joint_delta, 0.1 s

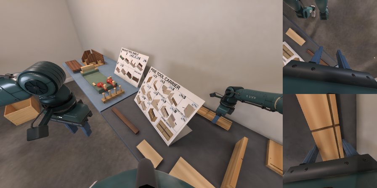R joints 86 46 -121 49 -69 63 -46, 544 -471 30, -1 -1 -100, 70 -72 0, 75. L joints 80 63 -65 138 98 -104 66, 299 220 240, 0 0 -100, 17 99 0, 45. Torso joints 439. Base. Head 2 39. Camera 115 3 559, 78 3 -63, 4 -100 0

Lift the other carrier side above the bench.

R545530495553482522523490 L500501500501500500500500 B500500500
